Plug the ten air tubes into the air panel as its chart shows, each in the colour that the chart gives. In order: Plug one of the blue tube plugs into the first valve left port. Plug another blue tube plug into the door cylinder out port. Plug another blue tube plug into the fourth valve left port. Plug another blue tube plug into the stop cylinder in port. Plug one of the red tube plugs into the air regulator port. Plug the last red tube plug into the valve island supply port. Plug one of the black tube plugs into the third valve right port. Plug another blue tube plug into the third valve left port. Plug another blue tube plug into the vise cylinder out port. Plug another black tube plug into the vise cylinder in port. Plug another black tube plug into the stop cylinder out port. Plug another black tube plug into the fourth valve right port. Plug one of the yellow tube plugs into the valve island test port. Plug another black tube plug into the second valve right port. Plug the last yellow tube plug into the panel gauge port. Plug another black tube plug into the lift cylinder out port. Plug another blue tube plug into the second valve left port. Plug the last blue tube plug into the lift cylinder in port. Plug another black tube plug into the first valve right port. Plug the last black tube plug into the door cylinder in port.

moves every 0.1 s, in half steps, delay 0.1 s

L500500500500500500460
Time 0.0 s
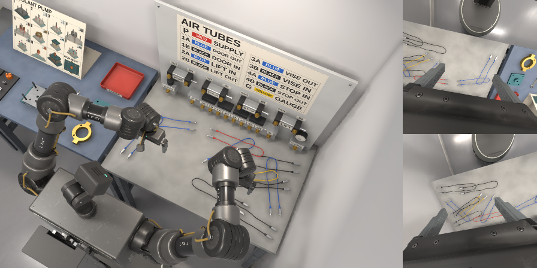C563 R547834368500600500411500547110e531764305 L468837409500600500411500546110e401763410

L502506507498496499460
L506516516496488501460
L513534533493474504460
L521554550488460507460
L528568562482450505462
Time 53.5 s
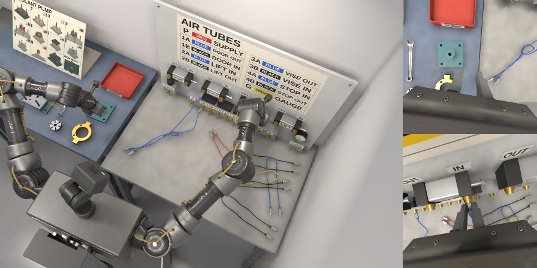C563 R579874460517592535590500456012e549812377 L408876466520594529582500443028e336798450

R498498499
R499498498
hold
hold
R496498501500500500516
R498498499
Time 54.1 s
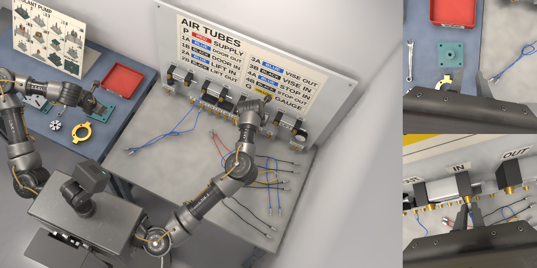C563 R579874460518591536590500456012e551812375 L408876467519594529582500443028e335798450

hold
hold
R496498499
hold
hold
hold
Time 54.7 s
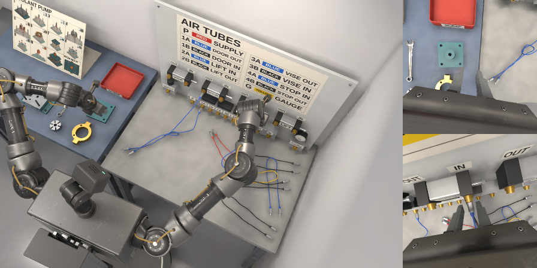C563 R579874459518591537590500456028e551812375 L408876467519594529582500443028e335798450

hold
R500492494
R494480486
R483470472500496500500
R471468458502492501500
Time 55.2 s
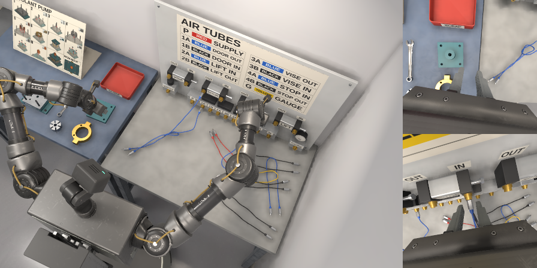C563 R577870457518591537590500457028e552809371 L408876467519594529582500443028e335798450

R454482443504482499500
R440500428509472496500
R427518422511464497500e559518392
R418532424511462499500e550526400
R414546446511458499500
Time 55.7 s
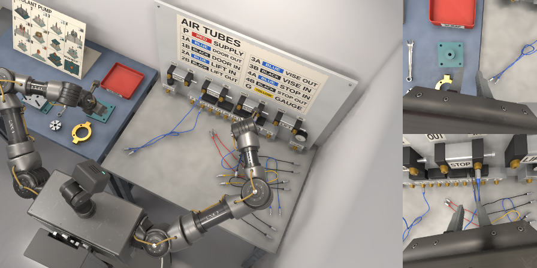C563 R561871439510588547598499480028e566811347 L408876467519594529582500443028e335798450

R413556477513458500500
R415570513512458501500
R424580540512458503500
R439590553512460503500
R453598555512464503500
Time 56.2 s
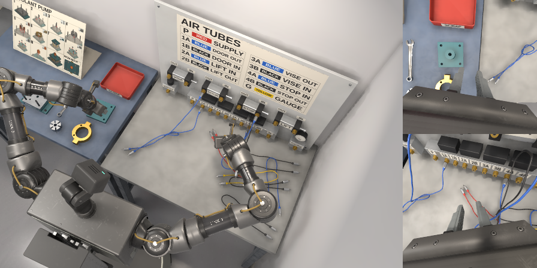C563 R542887441493582556599499514028e570821344 L408876467519594529582500443028e335798450

R471600548510472503500e497560539
R482600539508476502500e497560532
R490578528505484504500e498550522
R495554517505490504500e498534514
R498528508
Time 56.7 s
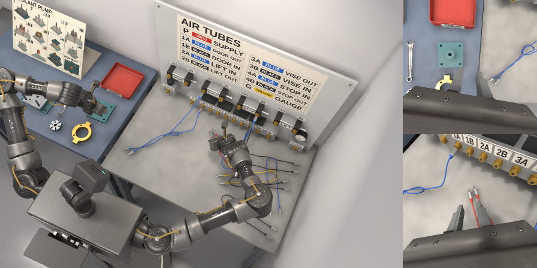C563 R536910452478578558594501535028e569837354 L408876467519594529582500443028e336798450

hold
hold
hold
R501512504500496500481
R500526508500494500500
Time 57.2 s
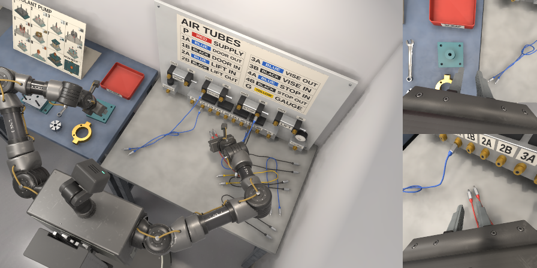C563 R536912452477578559593500536028e569838354 L408876467519594529582500443028e336798450

R500540508500492500500
R502544507501494498500
R501536504500496500500
R500522500500498500500
R500510500
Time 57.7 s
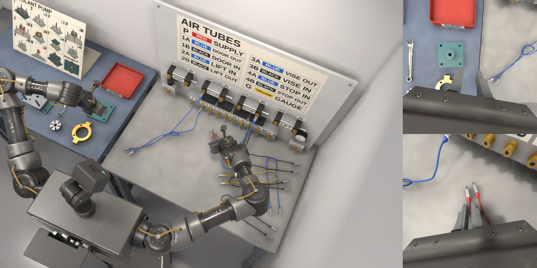C563 R536921454474578557591500540009e568843357 L408876467519594529582500443028e336798450

R500502500500500500521
R500500500
hold
hold
hold
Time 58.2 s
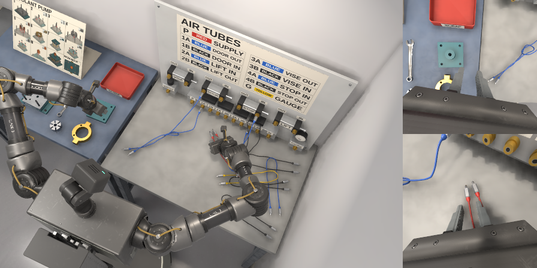C563 R537922454474578557591500541030e568844357 L408876467519594529582500443028e336798450

hold
R499498502500500500491
R495498509
R491498518
R486500527
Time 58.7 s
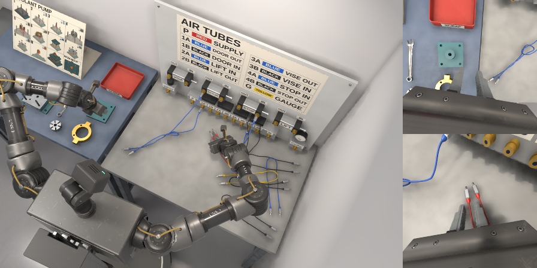C563 R536922456474578557591500540021e567844359 L408876467519594529582500443028e336798450

R486500533
R487500530
R489498522
R494498513
hold
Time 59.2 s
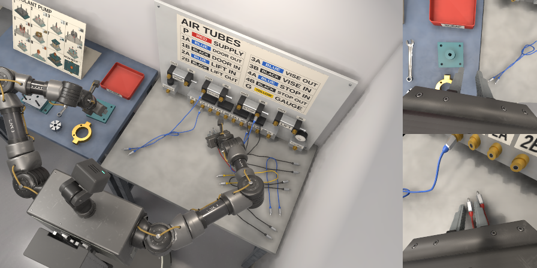C563 R533922462474578557591500541021e564844365 L408876467519594529582500443028e336798450

hold
hold
hold
R501500498500500500479
hold
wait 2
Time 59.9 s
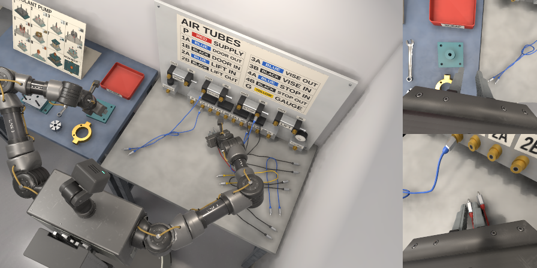C563 R533922462474578557591500541013e564844365 L408876467519594529582500443028e336798450

R500498500
R503492497
R507480490
R512458472
R514436458500502500500
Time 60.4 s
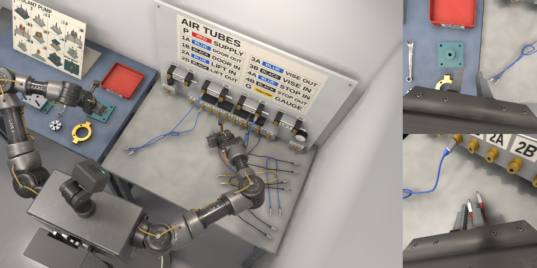C563 R534917460474578557591500540012e565842362 L408876467519594529582500443028e336798450

R507414456500504500500
R490400462499508502500e512440460
R469398478498512501500
R449406496497518503500
R431418522497522503500
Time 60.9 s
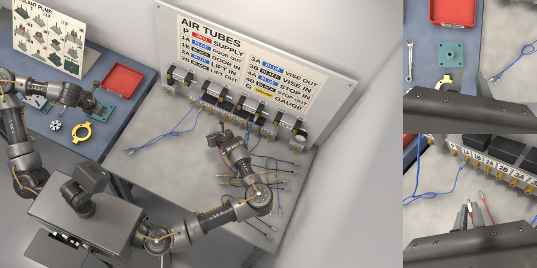C563 R530893452479578560595502531012e568828354 L408876467519594529582500443028e335798450

R420430539499526504500
R412440551499528504500
R405450553498530506500e430446588
R401470552498530506500
R399490552501530504500
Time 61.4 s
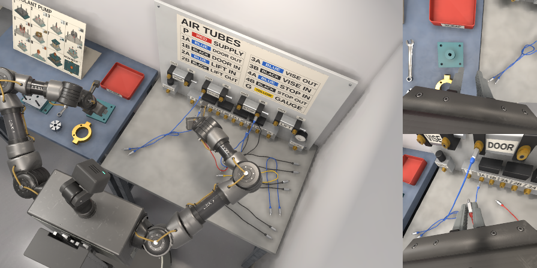C563 R507879464491578562600506507012e552815375 L408876467519594529582500443028e336798450

R401514552501530504500
R406532552501530504500
R413546556501530504500
R423554563501530504500e390526583
R432556576503532505500
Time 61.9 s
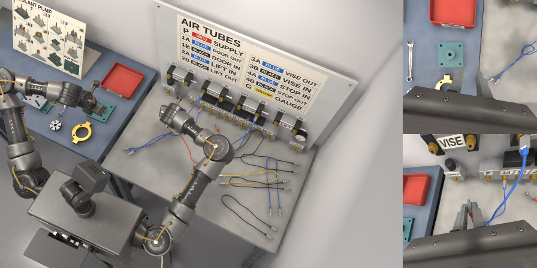C563 R484888479505578563597511479012e526818399 L408876467519594529582500443028e336798450

R440556584503530505500
R450560585503528505500
R462556579503524503500
R481550565502516501500
R497542551502510501500
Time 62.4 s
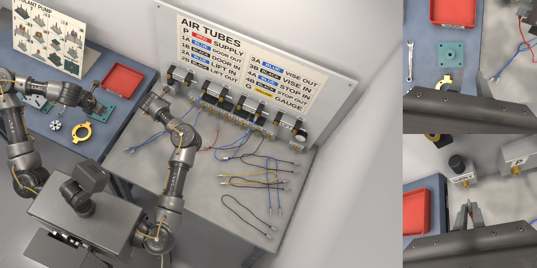C563 R472902500516577561590514458012e498832412 L408876467519594529582500443028e336798450

R508528536
R513518520
R510508509
hold
hold
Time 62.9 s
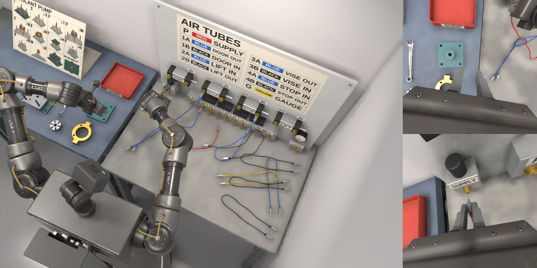C563 R473907505517577561589515456012e494836413 L408876467519594529582500443028e336798450

R502498501
hold
hold
R503500503
R504500507
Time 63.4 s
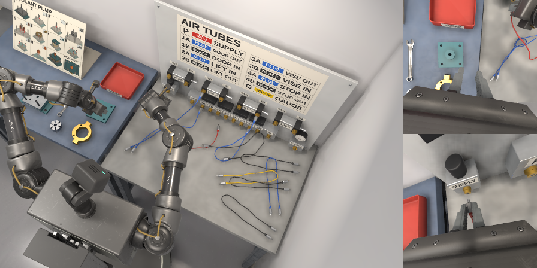C563 R473907505517577561589515457012e494836413 L408876467519594529582500443028e335798450

R507500510
R509500513
R509500517
R508500517
R508500517
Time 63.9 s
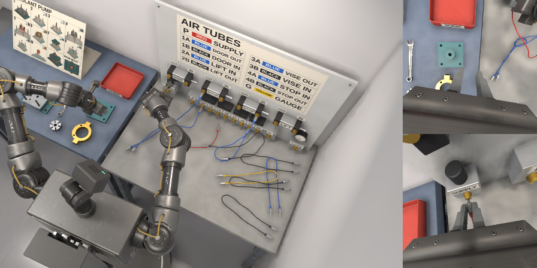C563 R475907509517577561589514456012e491838413 L408876467519594529582500443028e336798450

R509500519
R511500520
R509500519
hold
hold
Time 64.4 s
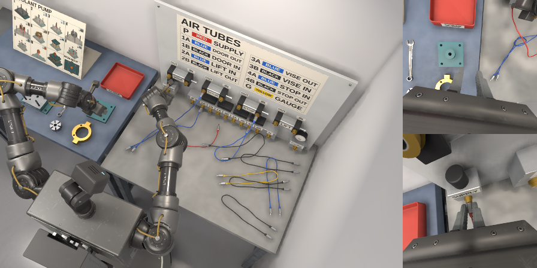C563 R476907510517578560589514456012e488839414 L408876466520594529582500443028e335798450

R503498505
R500498500
hold
R498498499
R500498500502500501500
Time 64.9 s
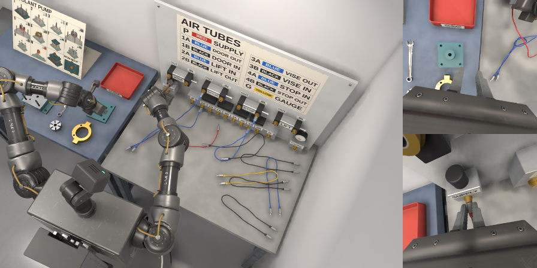C563 R476907510517577561589514457012e490839414 L408876467519594529582500443028e336798450

hold
hold
R500498500500500500516
hold
hold
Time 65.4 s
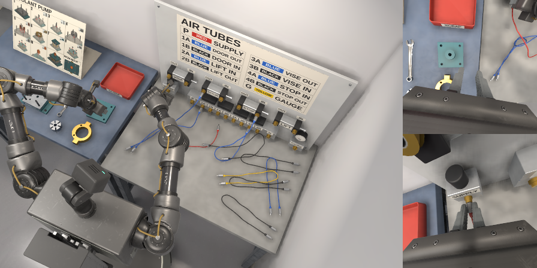C563 R476907510517577561589515457022e490838414 L408876467519594529582500443028e335798450

hold
R499498498
R496494491
R495486482
R495472467
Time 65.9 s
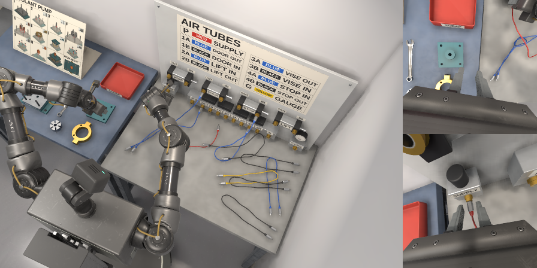C563 R475905508517577561589515457028e492837413 L408876467519594529582500443028e335798450

R500462450500498500500
R509452434499496498500
R520450418497494497500e577440471
R529448407497492497500e583438464
R537450401497490495500e588444457
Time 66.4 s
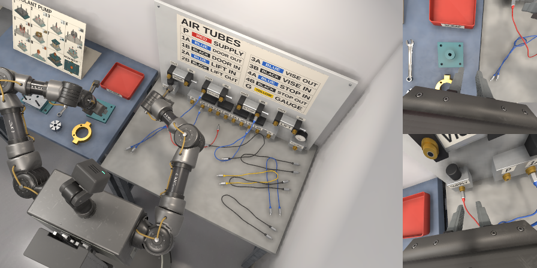C563 R478894490516577562591513460028e510823407 L408876467520594528582500443028e335798450

R550448406497490495500e587448451
R562448418497492495500e583452445
R578450431495492496500e587460438
R590456441495490496500e589468430
R601470448497490495500
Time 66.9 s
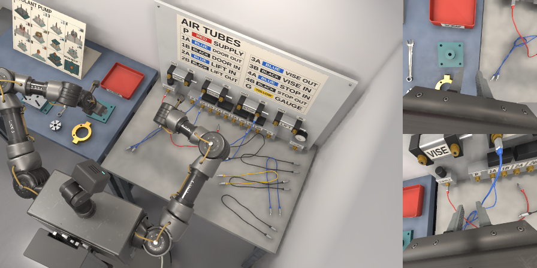C563 R493881472514577562594509467028e528814396 L408876467520594529582500443028e335798450

R603490453497490495500
R605512456497490495500
R605532456497490495500
R595548459497492495500
R589560468499492496500
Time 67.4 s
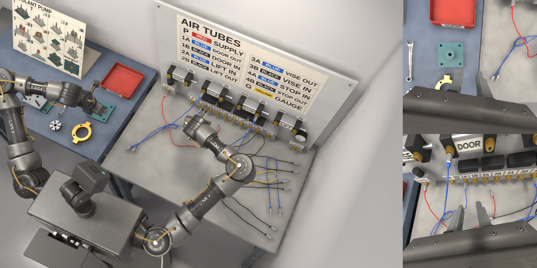C563 R522884458512578562597503476028e555818373 L408876467520594529582500443028e335798450

R575576486499492496500e543554459
R562586508499494496500
R550590523499496498500
R538586528501496498500
R527568522
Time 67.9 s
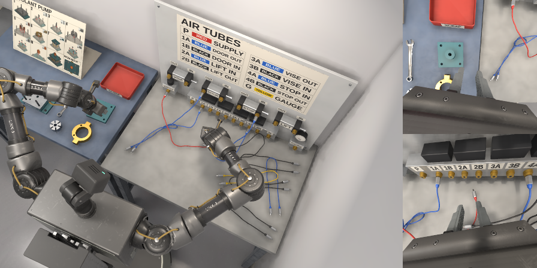C563 R537906460511578561598500482028e562833367 L408876467519594529582500443028e335798450

R515544513
R505520506
R502506501500498500500
R500498500
R500498500500500500500
